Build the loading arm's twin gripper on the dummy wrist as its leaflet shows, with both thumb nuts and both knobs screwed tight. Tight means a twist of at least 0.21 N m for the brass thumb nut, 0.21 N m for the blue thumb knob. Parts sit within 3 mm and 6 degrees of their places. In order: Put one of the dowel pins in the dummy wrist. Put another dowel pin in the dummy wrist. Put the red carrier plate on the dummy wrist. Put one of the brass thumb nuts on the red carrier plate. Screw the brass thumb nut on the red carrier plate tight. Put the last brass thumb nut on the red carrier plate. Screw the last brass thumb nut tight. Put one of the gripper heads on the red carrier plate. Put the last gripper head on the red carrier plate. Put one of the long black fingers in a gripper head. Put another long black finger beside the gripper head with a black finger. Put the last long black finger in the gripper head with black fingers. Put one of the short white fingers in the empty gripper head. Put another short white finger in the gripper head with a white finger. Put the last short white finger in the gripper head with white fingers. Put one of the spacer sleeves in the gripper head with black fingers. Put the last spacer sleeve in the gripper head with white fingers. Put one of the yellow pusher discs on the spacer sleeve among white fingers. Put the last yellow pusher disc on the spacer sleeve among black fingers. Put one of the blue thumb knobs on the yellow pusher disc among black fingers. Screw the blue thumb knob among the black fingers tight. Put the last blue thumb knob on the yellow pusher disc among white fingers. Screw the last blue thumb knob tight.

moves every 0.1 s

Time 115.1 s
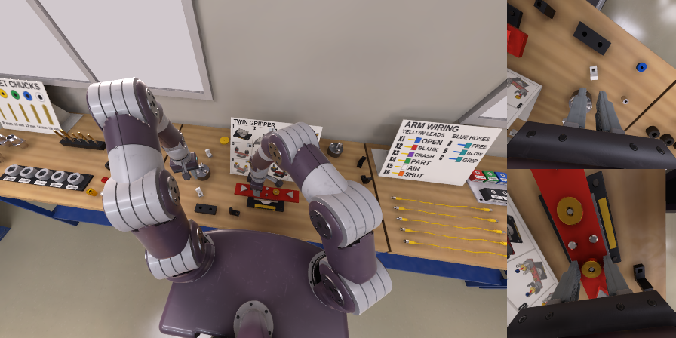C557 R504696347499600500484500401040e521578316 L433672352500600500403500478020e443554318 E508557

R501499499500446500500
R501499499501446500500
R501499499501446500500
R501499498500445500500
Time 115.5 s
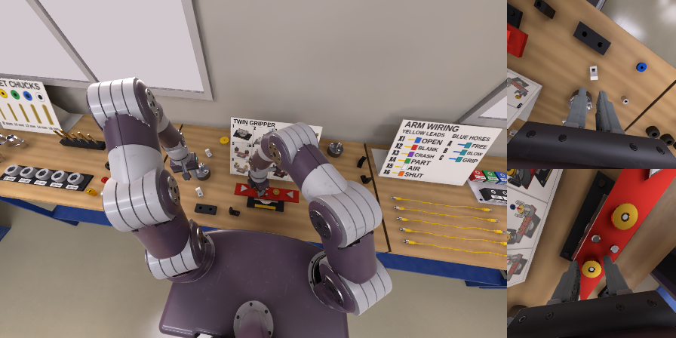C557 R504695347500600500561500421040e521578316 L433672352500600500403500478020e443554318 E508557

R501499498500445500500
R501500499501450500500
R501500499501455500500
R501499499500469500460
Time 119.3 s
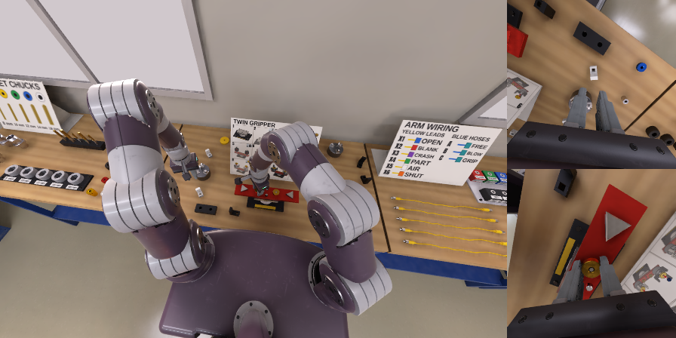C557 R505696347500600500460500592029e520578316 L433672352500600500403500477020e443554318 E508557

hold
hold
hold
hold
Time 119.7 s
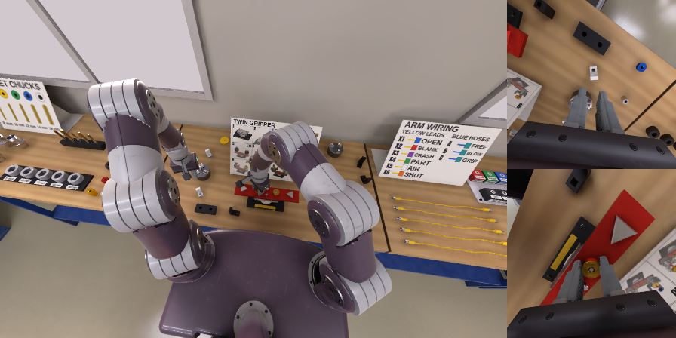C557 R505696347500600500437500578029e521578316 L434672352500600500403500478020e443555318 E508557

R501499499500508500500
R501499499500516500500
R501499499500522500500
R501499499500526500500
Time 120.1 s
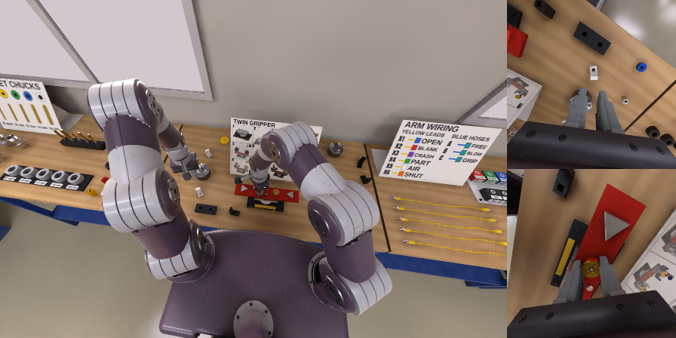C557 R505696347500600500458500591029e520578316 L433672352500600500403500478020e443555318 E508557

R501499499500528500500
R501499499501528500500
R501499499501528500500
R501499499500528500500
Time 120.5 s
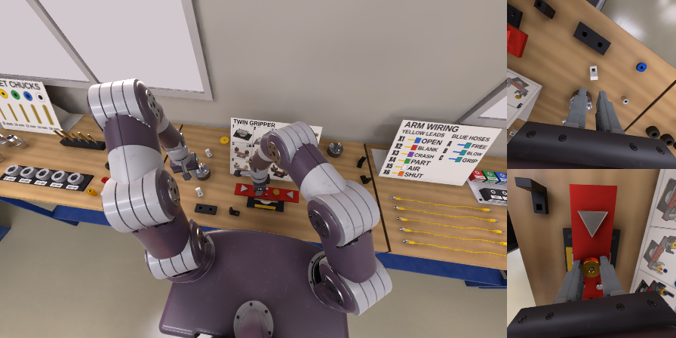C557 R505696347500600501498500600029e520578316 L433672352500600500403500478020e443555318 E508557

R500499499500525500500
R500499499501521500500
R501499499501512500500
R501499499
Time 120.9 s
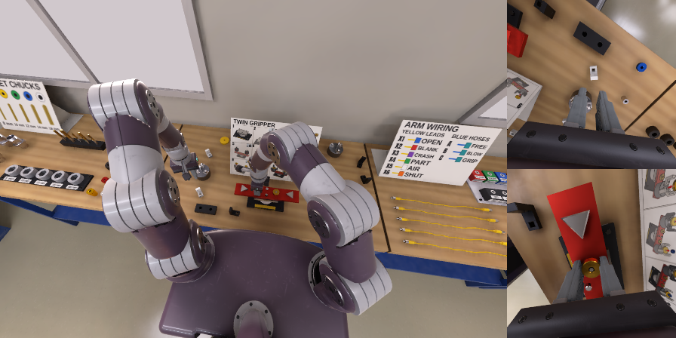C557 R505696347500600501521499598029e520578316 L433672352500600500403500478020e443555318 E508557

hold
R501499499500501500500
hold
R501499499500501500515
R501499499500501500511
hold
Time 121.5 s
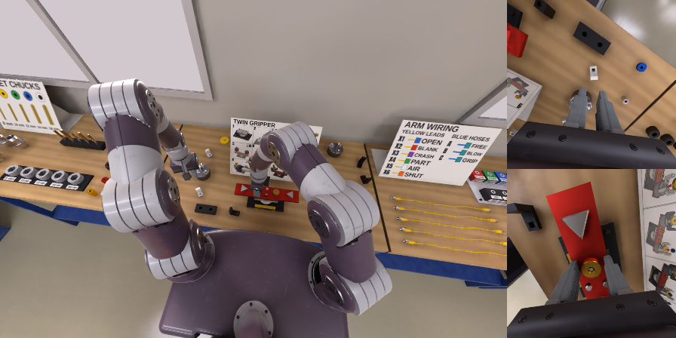C557 R505696347501600501522499598040e520578316 L433672352500600500403500478020e443554318 E508557

hold
hold
hold
R501493499 L500499507500497500540
R502485498 L499499518500494500540
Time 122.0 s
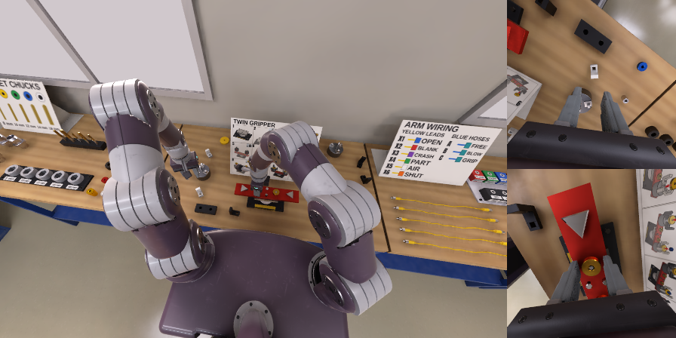C557 R505694347500600501522499598040e520577316 L433672354500600500403500475050e443555319 E508557

R506472497500499500500 L497501534500489500540
R513460495500497500500 L495504548500485500534
R528457490500495500500 L495513552501484500500
R542460484499492500500 L496522547501485500500
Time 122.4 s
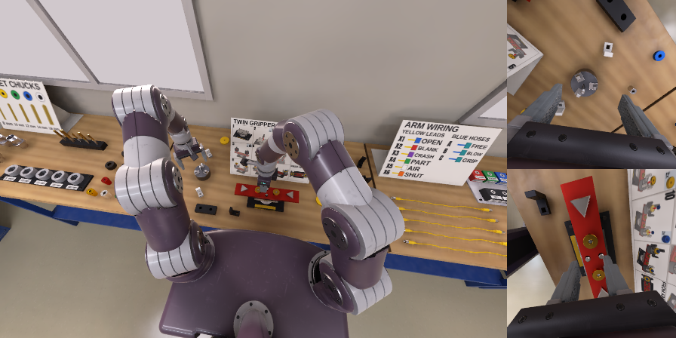C557 R513678344500600502517499599040e527564310 L431677374501600499411500455094e442564328 E508557

R554471480499490500500 L498528532501489501500
R561482477499489499500 L499530517501494501500
R562491475499488499500 L500523505
R562496474499488499500 L500515500
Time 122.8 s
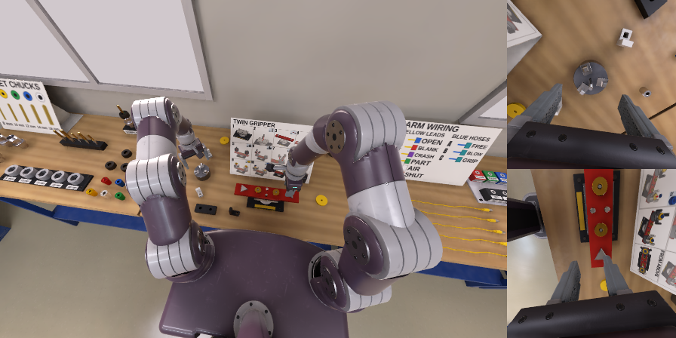C557 R538671335499600501500499600040e542553302 L430688381500600499415500448094e441577337 E508557

R562499475499488499500 L500507499502500500500
R562500476499488498500
R558499478500489498500 L501499499
R553499479500490499500
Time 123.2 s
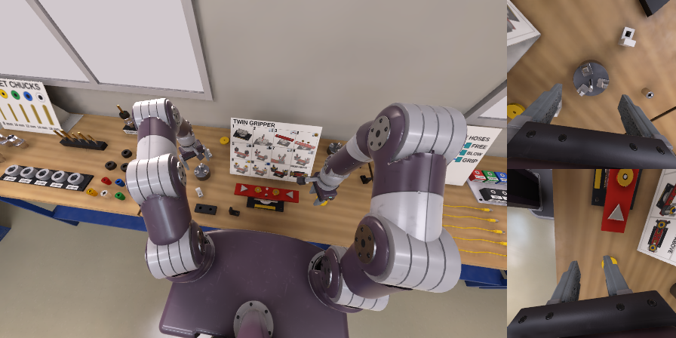C557 R563671326499600501483499598040e557550298 L430689381500600500415500448094e440578337 E508557

R539500484499493499500
R525500490499496498500
R512500495
R504500497500499499500
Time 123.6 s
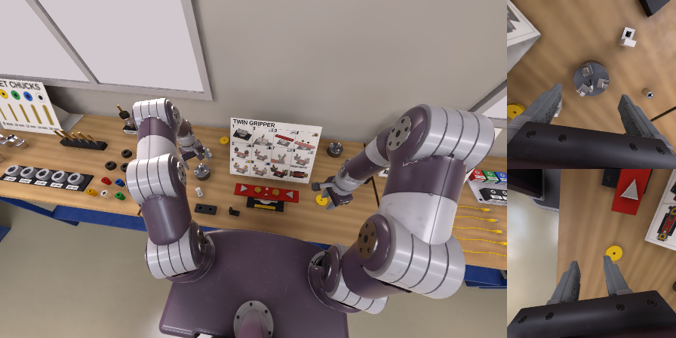C557 R572671323500600500477500597040e563550296 L430689381500600500415500448094e440578337 E508557

hold
hold
hold
hold
L501499499
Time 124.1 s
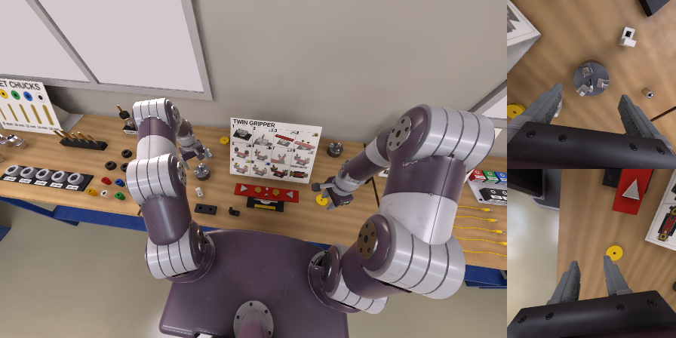C557 R572671322500600500477500597040e563550296 L430689381500600500415500448094e440578337 E508557

R500499499 L502499499
hold
hold
hold
L501502498
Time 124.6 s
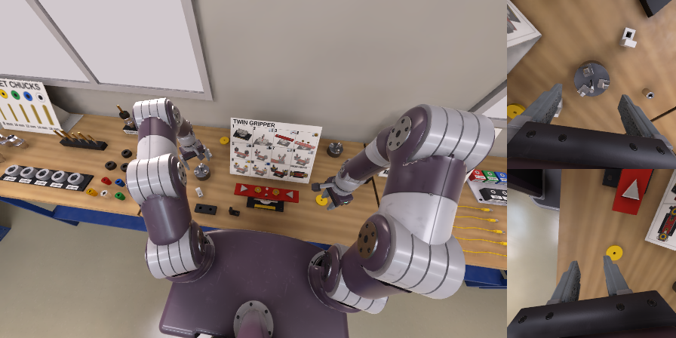C557 R572671322500600500477500597040e563550295 L430689381500600500415500448094e441578337 E508557

L502507497
L502516497
L501523497
L500528499
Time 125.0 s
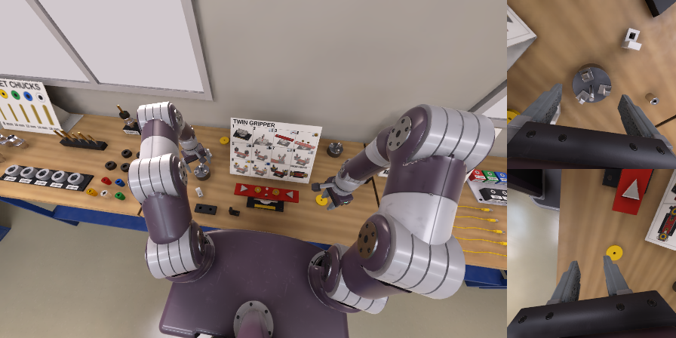C557 R572671322500600500477500597040e563550296 L431696380500600500415500448094e440583339 E508557

L500530499
L500528500
L500525500
L500518499
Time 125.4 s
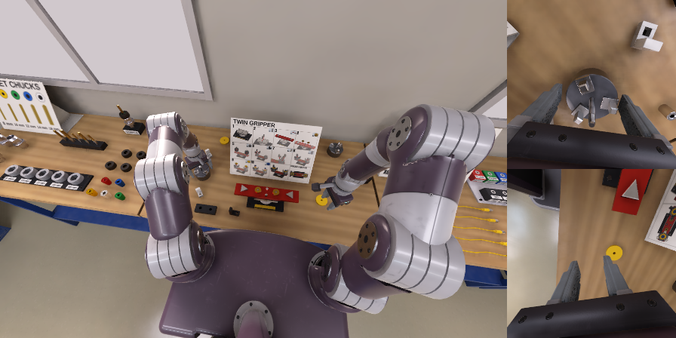C557 R572671322500600500477500597040e563550295 L431708381500600500415500448094e440594342 E508557

L501510499
L501503499
hold
L500499499
